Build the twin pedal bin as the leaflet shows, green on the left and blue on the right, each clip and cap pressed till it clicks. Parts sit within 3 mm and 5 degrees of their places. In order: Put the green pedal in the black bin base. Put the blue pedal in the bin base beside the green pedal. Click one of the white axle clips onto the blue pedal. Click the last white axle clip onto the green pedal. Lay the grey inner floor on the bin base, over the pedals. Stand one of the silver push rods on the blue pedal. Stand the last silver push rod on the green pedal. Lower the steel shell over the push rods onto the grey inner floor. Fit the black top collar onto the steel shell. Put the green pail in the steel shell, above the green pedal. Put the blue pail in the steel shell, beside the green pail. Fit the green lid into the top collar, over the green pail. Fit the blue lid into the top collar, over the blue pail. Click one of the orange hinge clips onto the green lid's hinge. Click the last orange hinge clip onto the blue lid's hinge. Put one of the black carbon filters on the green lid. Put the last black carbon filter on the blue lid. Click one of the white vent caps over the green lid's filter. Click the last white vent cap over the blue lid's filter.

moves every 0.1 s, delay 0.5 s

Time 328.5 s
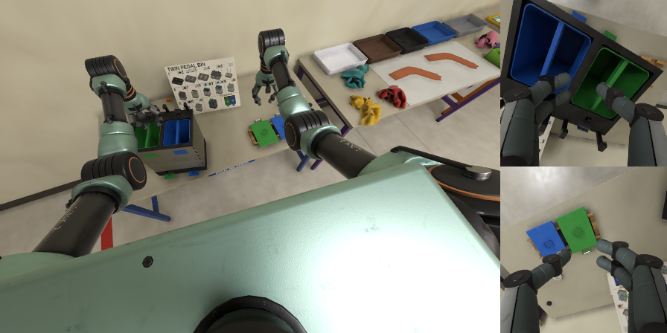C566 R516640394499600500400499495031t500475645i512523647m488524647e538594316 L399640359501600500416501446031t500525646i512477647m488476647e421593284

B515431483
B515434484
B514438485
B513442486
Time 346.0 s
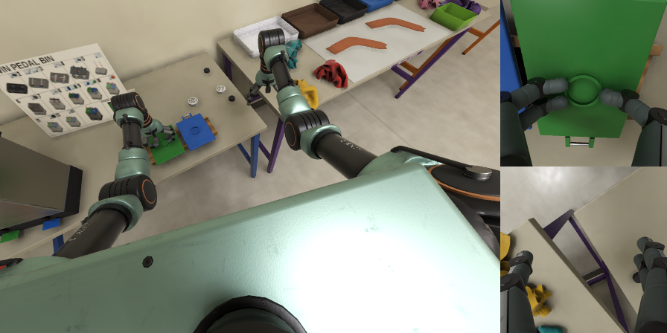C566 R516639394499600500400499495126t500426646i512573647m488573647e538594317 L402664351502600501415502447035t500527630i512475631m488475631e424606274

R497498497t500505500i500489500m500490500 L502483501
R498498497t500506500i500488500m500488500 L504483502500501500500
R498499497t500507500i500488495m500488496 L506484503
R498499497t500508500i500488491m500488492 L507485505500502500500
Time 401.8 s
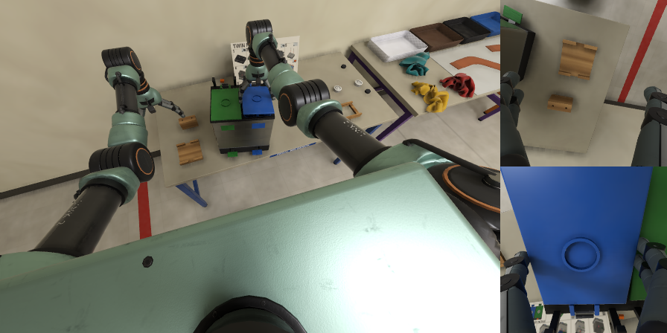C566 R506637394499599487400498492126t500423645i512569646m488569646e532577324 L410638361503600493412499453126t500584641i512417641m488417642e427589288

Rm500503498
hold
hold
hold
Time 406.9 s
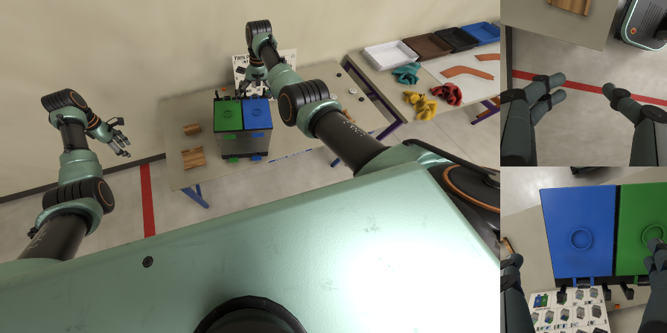C566 R507637394499599487400498492126t500416640i512582642m488583641e532577324 L370652337508600495554491416044t500532646i512470646m488470646e402599269

hold
hold
hold
hold
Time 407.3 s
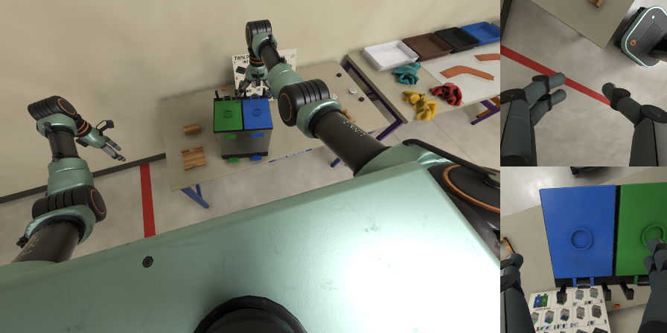C566 R507637394499599487400498492126t500416640i512582642m488583641e532577324 L364653331508600496575491434044t500532646i512470646m488470646e398600264

hold
L502499499
hold
hold
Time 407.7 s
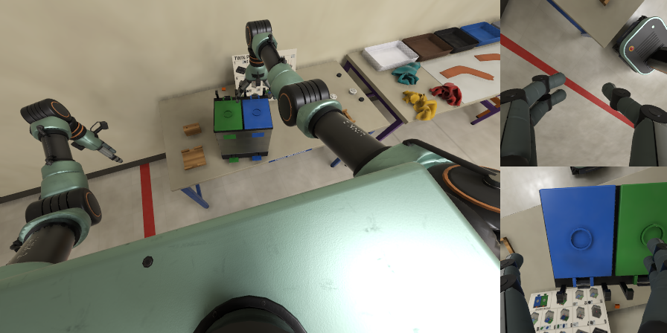C566 R507637394499599487400498492126t500416640i512582642m488583641e532577324 L361653330509600496581490443044t500532646i512470646m488470646e396599263

hold
L495498494500492501500
L489499489499484501500
L485499484499480501500
L485499484499480501500
L485498484499480502500
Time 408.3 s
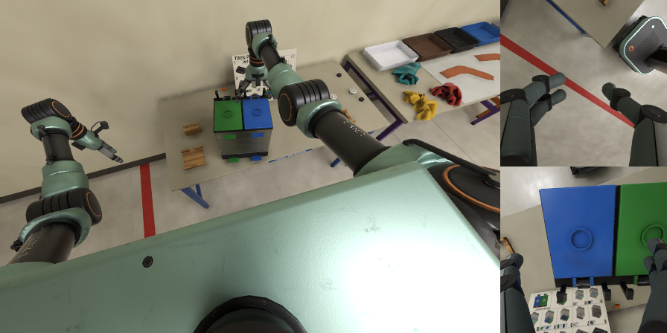C566 R507637394499599487400498492126t500416640i512582642m488583641e532577324 L361653330509600496581490442044t500532646i512470646m488470646e396599263

L486498486499481502500
L486498486499480501500
L487498486499480501500
L486497485499481501500
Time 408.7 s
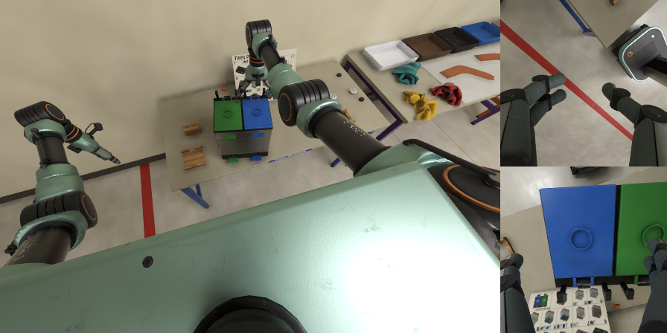C566 R507637394499599487400498492126t500416640i512582642m488583641e532577324 L357653326508600497590491458044t500532646i512470646m488470646e394599260

L486496485499481501500
L486496485499480502500
L487496485499480502500
L488495485499480501500
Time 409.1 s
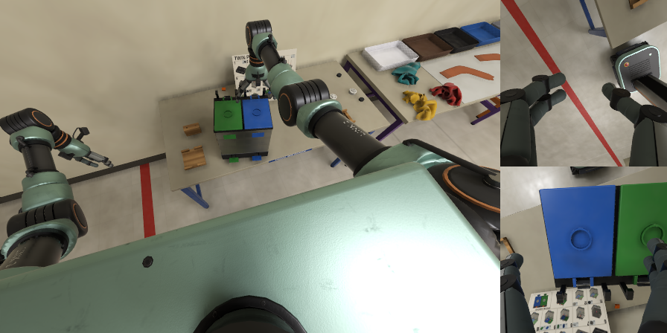C566 R507637394499599487400498492126t500416640i512582642m488583641e532577324 L351653321507600497599492485044t500532646i512470646m488470646e390599256

L489495486500481501500
L489495485500481502500
L488494485499481502500
L488493485499480501500
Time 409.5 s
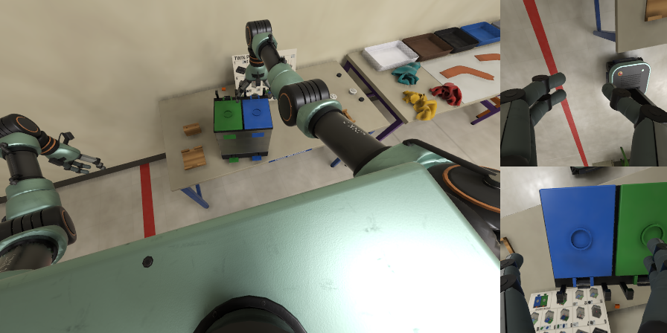C566 R507637394499599487400498492126t500416640i512582642m488583641e532577324 L343652315506600498598495518044t500532646i512470646m488470646e386598250

L489493485499480501500
L490493486500481501500
L489493486500481502500
L489493485500481502500
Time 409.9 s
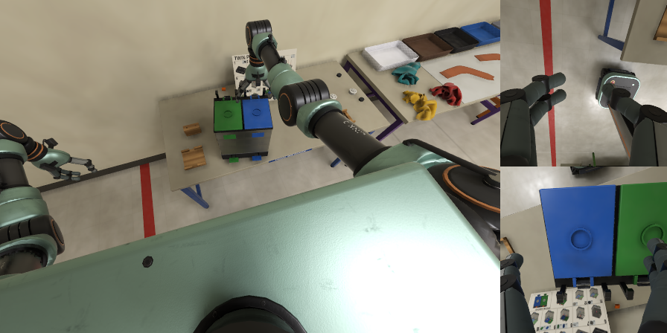C566 R507637394499599487400498492126t500416640i512582642m488583641e532577324 L338651309505600499590496544044t500532646i512470646m488470646e382597245

L489492485500480501500
L489492485500480501500
L490493485499481501500
L490492486499480502500
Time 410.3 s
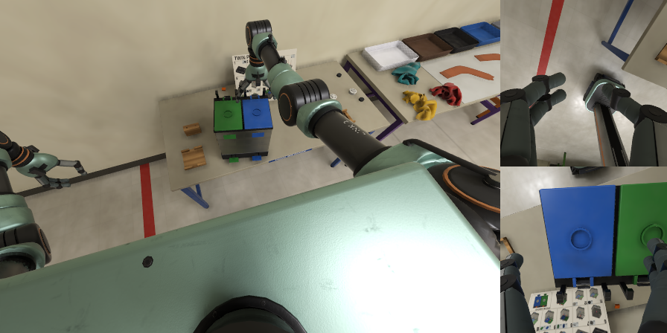C566 R507637394499599487400498492126t500416640i512582642m488583641e532577324 L333649304504600499576498565044t500532646i512470646m488470646e380595241

L490491486500481502500
L491491487500483501500
L493492490500487501500
L496494493500490501500
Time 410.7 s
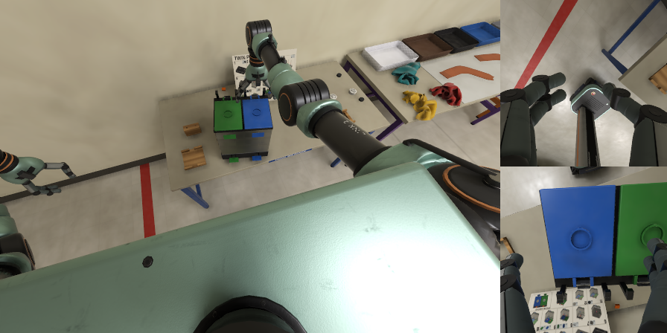C566 R507637394499599487400498492126t500416640i512582642m488583641e532577325 L327646298502600499552500586045t500532646i512470646m488470646e376592235

L498496495500493501500
hold
L501498499
hold
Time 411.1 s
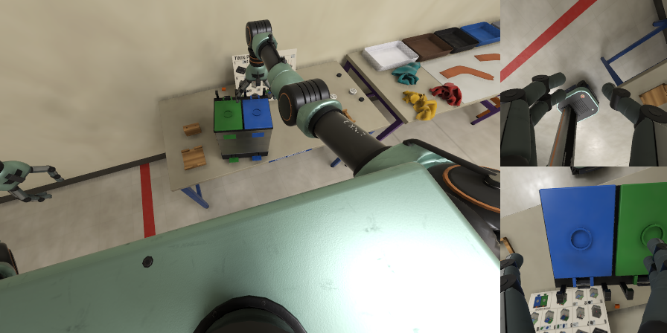C566 R507637394499599487400498492126t500416640i512582642m488583641e532577325 L322643293501600499528501596045t500532646i512470646m488470646e374590232

L502498499
hold
B499504497
B498510491
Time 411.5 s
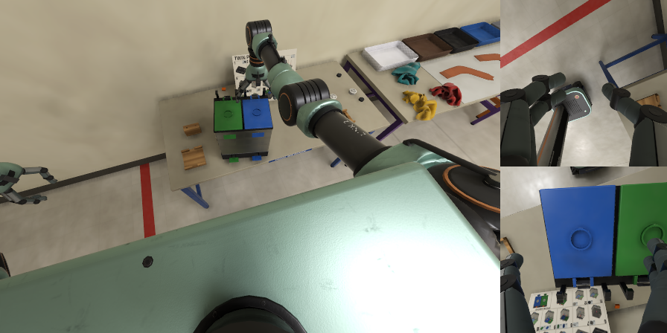C566 R507637394499599487400498492126t500416640i512582642m488583641e532577325 L321642291500600499520501598045t500532646i512470646m488470646e373589231

B497518483
B497526476
B496534469
B494542463
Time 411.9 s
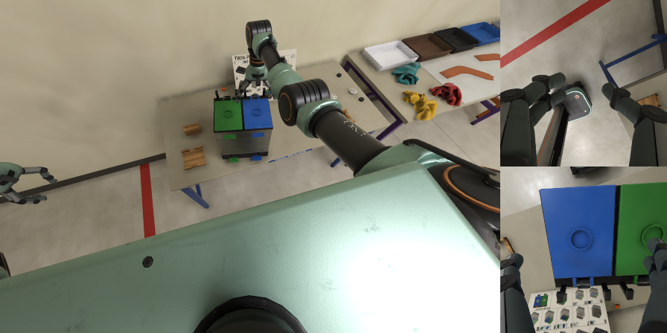C566 R507637394499599487400498492126t500416640i512582642m488583641e532577324 L321642291500600499520501598045t500532646i512470646m488470646e373589231

B493547458
B493552453
B494557447
B493563442
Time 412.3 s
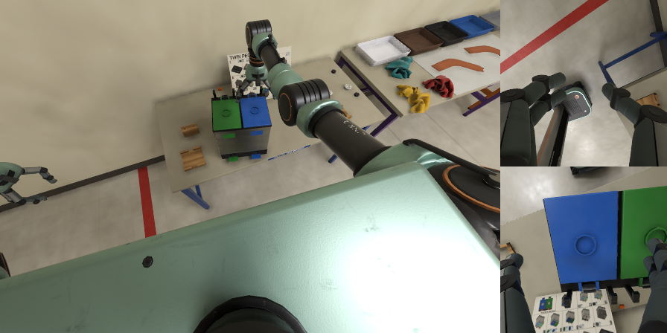C566 R506637394499599487400498492126t500416640i512582642m488583641e531577325 L320642291499600499520501598045t500532646i512470646m488470646e374589230

B493566440
B492570437
B492573434
B492573433
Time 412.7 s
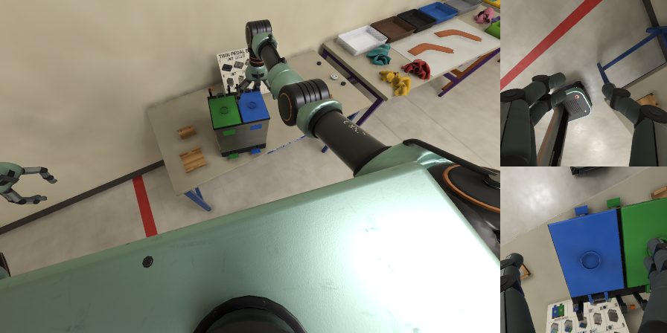C566 R506637394499599487400498492126t500416640i512582642m488583641e533577327 L320642291500600499520501598045t500532646i512470646m488470646e376589230

B493576431
B493574432
B492574433
B492571435
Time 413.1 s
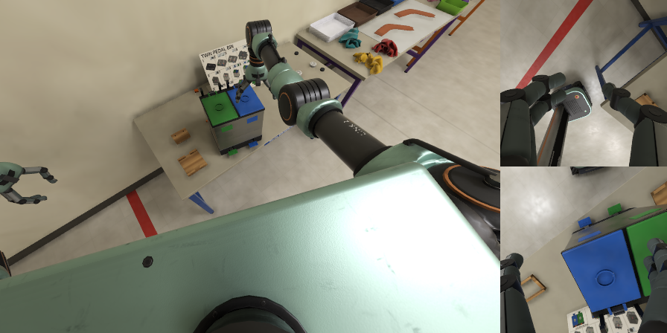C566 R507637394499599487400498492126t500416640i512582642m488583641e532577325 L321642292500600499520501598045t500532646i512470646m488470646e373589231

B493569437
B493566440
B493563443
B493556449
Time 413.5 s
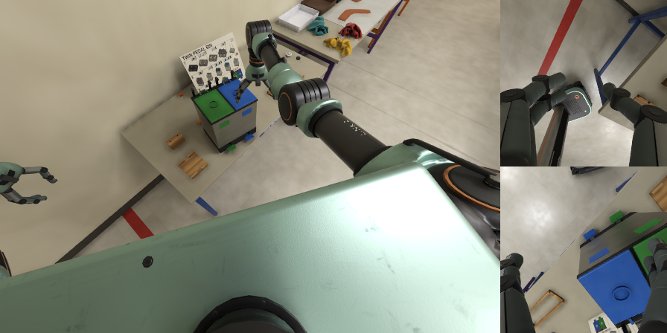C566 R507637394499599487400498492126t500416640i512582642m488583641e532576325 L321642292500600499520501598045t500532646i512470646m488470646e374589232

B494551453
B494545459
B495539463
B495532470
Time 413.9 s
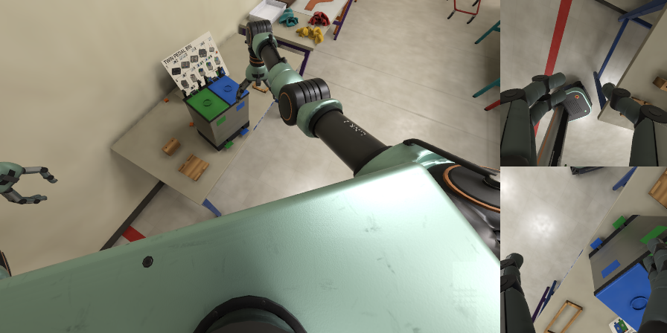C566 R507637394499599487400498492126t500416640i512582642m488583641e533577327 L321642292500600499520501598045t500532646i512470646m488470646e376589230

B496524478
B497517485
B499509491
B499504495
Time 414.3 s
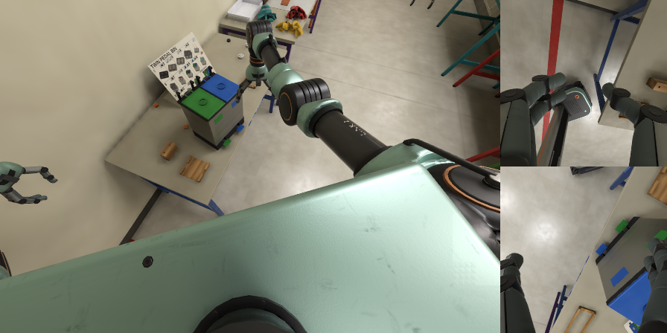C566 R507637394499599487400498492126t500416640i512582642m488583641e534577326 L321642292500600499520501598045t500532646i512470646m488470646e376589231

B498506492
B497511484
B496518474
B495524464
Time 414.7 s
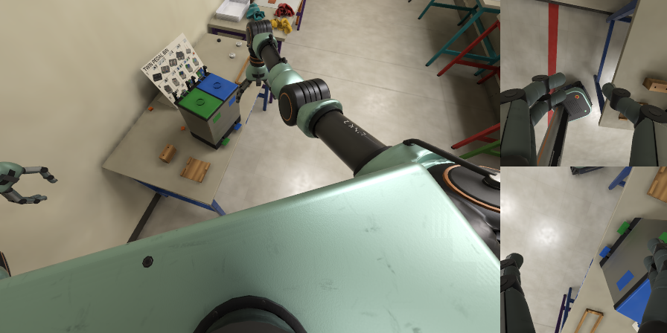C566 R507637394499599487400498492126t500416640i512582642m488583641e534577325 L321642292500600499520501598045t500532646i512470646m488470646e375589231

B493530456
B492536448
B492541441
B492545434
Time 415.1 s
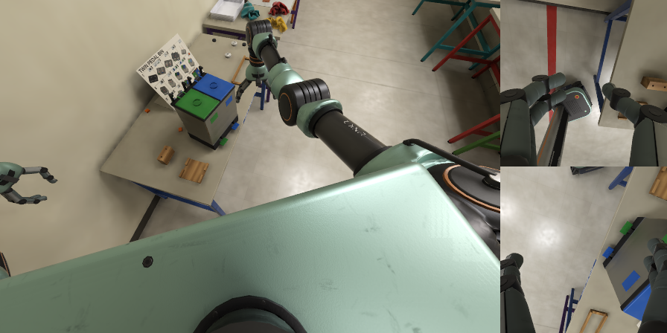C566 R506637394499599487400498492126t500416640i512582642m488583641e531577324 L320642291499600499520501598045t500532646i512470646m488470646e372589230

B491548429
B490551424
B490554420
B490557417
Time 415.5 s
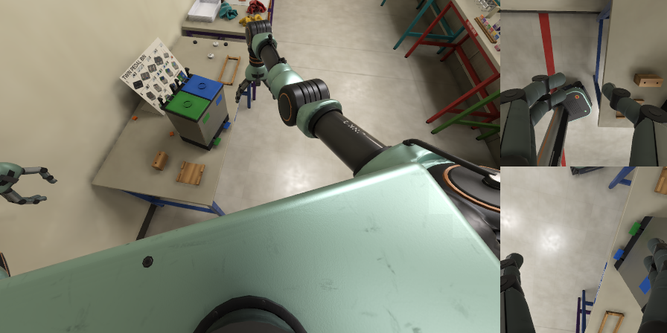C566 R506637394499599487400498492126t500416640i512582642m488583641e532577325 L320642291500600499520501598045t500532646i512470646m488470646e373589231

B490559414
B490559414
B490559414
B490558414
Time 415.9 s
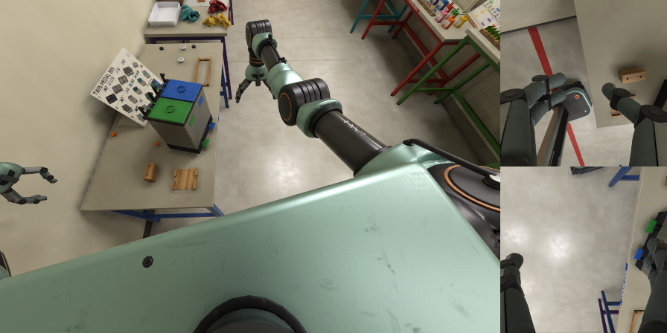C566 R507637394499599487400498492126t500416640i512582642m488583641e532577327 L321642292500600499520501598045t500532646i512470646m488470646e375589229

B490555418
B490553422
B490551426
B491548428
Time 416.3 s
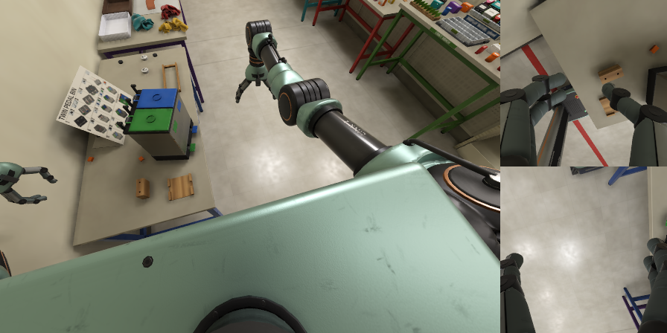C566 R506637394499599487400498492126t500416640i512582642m488583641e531577328 L320642292500600499520501598045t500532646i512470646m488470646e376589229

B492544434
B492539442
B493534450
B494529458
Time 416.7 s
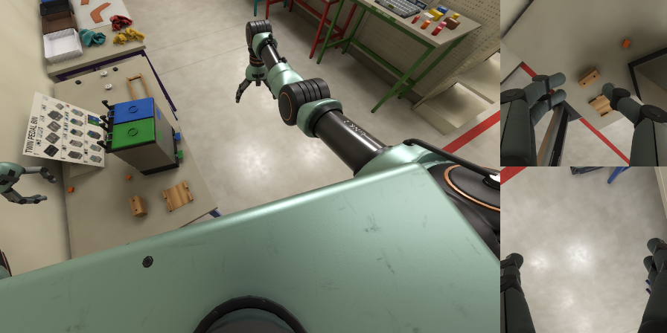C566 R507637394499599487400498492126t500416640i512582642m488583641e532577325 L321642292500600499520501598045t500532646i512470646m488470646e374589232

B495522467
B496517475
B497510485
B499504493
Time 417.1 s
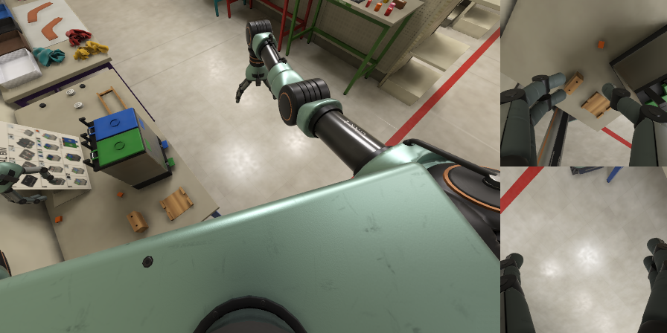C566 R507637394499599487400498492126t500416640i512582642m488583641e532577327 L321642292500600499520501598045t500532646i512470646m488470646e375589230

hold
hold
hold
hold
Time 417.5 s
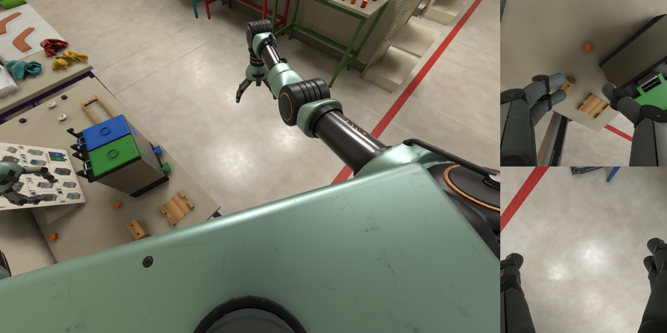C566 R507637394499599487400498492126t500416640i512582642m488583641e533577325 L321642292500600499520501598045t500532646i512470646m488470646e375589231

hold
hold
hold
hold
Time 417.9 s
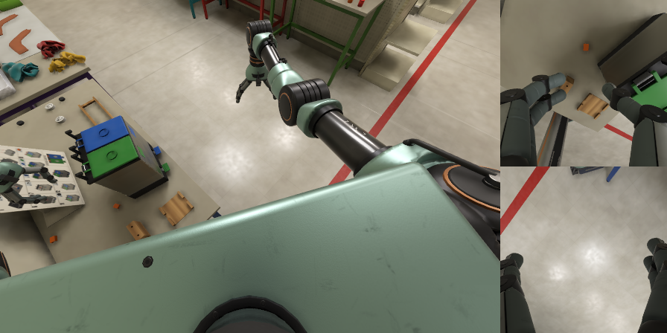C566 R507637394499599487400498492126t500416640i512582642m488583641e532577325 L321642291500600499520501598045t500532646i512470646m488470646e373589231

hold
R502499498 L502504499
L501510499
L501519499
